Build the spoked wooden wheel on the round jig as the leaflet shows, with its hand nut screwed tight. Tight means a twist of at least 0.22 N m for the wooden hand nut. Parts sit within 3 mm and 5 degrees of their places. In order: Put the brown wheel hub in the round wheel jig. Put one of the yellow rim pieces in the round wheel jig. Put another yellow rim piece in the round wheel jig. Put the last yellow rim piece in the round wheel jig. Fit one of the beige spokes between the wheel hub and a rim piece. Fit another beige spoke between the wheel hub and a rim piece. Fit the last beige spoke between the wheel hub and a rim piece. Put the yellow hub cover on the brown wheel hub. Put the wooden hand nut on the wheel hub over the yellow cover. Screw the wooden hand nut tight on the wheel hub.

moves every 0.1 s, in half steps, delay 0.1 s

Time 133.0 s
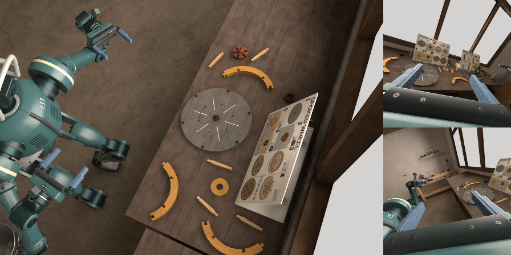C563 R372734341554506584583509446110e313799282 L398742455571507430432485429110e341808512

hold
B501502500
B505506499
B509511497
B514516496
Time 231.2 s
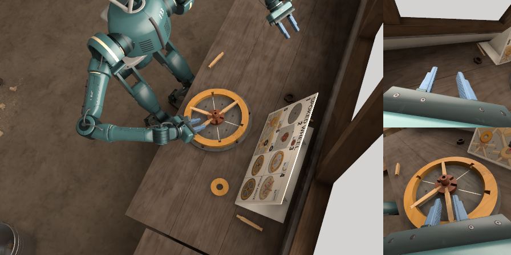C563 R472804402566558547558499419028e362777390 L574788493550557435420500439046e513757597

R500482500
hold
hold
R500500500
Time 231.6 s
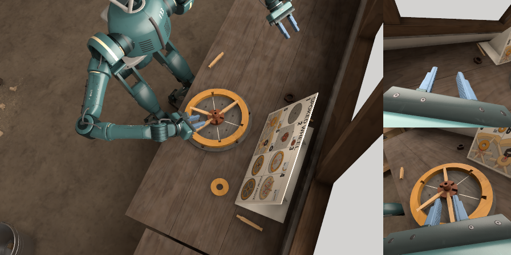C563 R472798402566558547558499419028e363775390 L574788493550557435420500439046e513757597

hold
R494498497500504502500 L494502499500504500486
R481492491498510502500 L482504499500508500500
R460486482497516504500 L462508498500516500500
R439480472497524508500 L442512495502526500500
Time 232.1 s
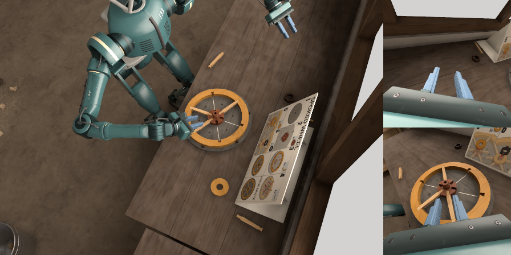C563 R469797401568559543554499416028e360774390 L571788493547557433418500443032e513758597

R424478466496532510500 L428516493502534502500
R417476463496536512500 L422518494502538502500
R415476463496536512500 L418518495502538502500
R418476465496534512500 L418520495502538500500
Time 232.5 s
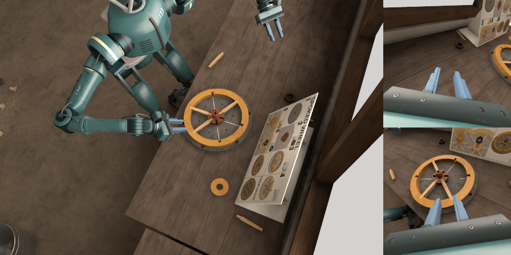C563 R452792393571566524532500405028e343768395 L556792492528559424406500465032e509762602

R432480471498528510500 L418520495502540500500
R452486481499520508500 L420520496502540500500
R472494488499512506500 L418520495504540501500
R489498494500504502500 L417518497504538501500
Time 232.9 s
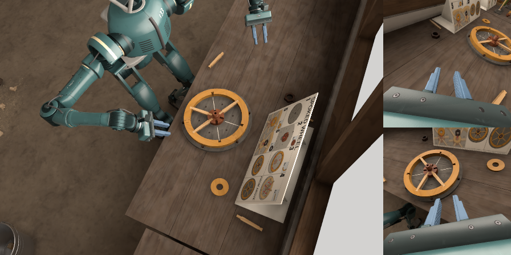C563 R439789388570571509513500401028e330764402 L538796492505560420400501494032e506764605

L419518498502538500500
L417518499502540500500
L417518499502538500500
L417516499502538500500
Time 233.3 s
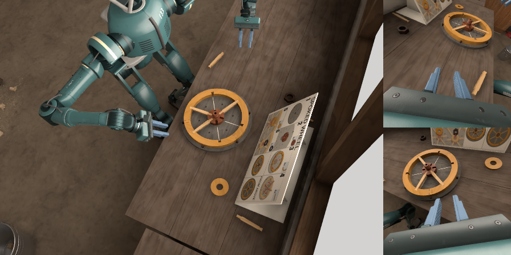C563 R439788387570571509513500401028e329764402 L520800492482562423403501523032e506765605

L417518499502538500500
L419518500502538500500
L421518502502538500500
L425518503502536498500
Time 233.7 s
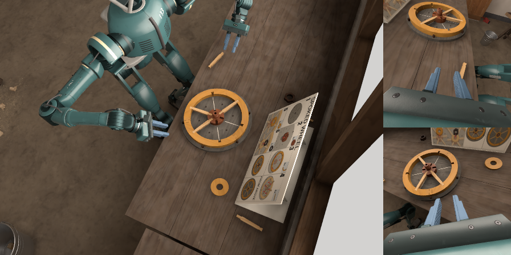C563 R439789387570571509513500401028e329764402 L502804492462563432413500550032e508763603

L437516502502530498500
L457514502502522500500
L475510502500512500500
L490504500500504500500
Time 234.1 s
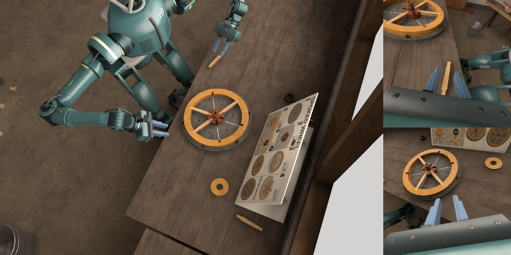C563 R439789387570571509513500401028e329764402 L490807492449564442425500566032e512761599

hold
hold
hold
L500514500
L500528500
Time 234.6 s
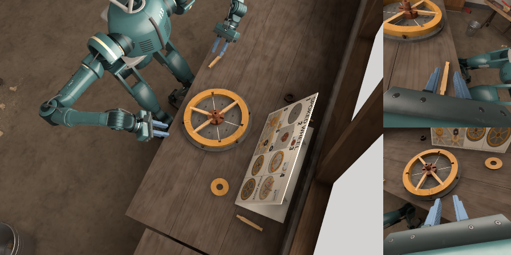C563 R439789387570571509513500401028e329764402 L489808492449564443425500567032e512761598

L502536500
L502540500
L500532500
L500520502
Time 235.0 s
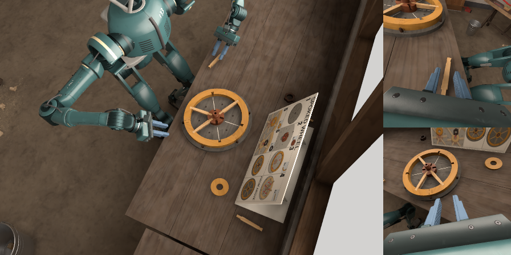C563 R439789387570571509513500401028e329764402 L489815492449564442425500566032e513762597

L500510500
L500506500
hold
hold
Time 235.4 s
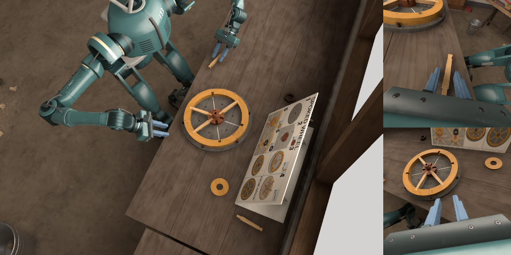C563 R439789387570571509513500401028e329764402 L489818492449564442425500567032e514762596

L500500500500500500468
hold
hold
hold
